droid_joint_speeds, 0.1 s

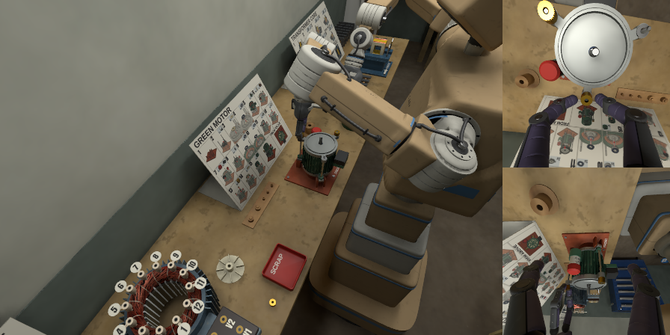R joints 109 45 -112 131 -42 3 2, 312 -117 181, 5 54 -84, -100 9 0, 126, tips 0 -75 146, 0 74 147. L joints 112 -4 -110 85 -70 23 99, 384 47 173, 0 0 -100, -17 99 0, 26, tips 0 22 146, 0 -21 146. Torso joints 537. Base. Camera 124 745 862, 38 -54 -76, -87 -48 -9

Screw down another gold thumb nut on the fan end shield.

[0.02, 0.00, 0.01, 0.01, -0.01, 0.02, 0.02, 0.00, 0.000, 0.000, 0.000, 0.000, 0.000, 0.000, 0.06, 0.07, -0.04, 0.17, 0.14, -0.04, 2.13, 0.80, 0.000, 0.000, 0.000, 0.000, 0.000, 0.000, -0.008, 0.000, 0.000, 0.00]
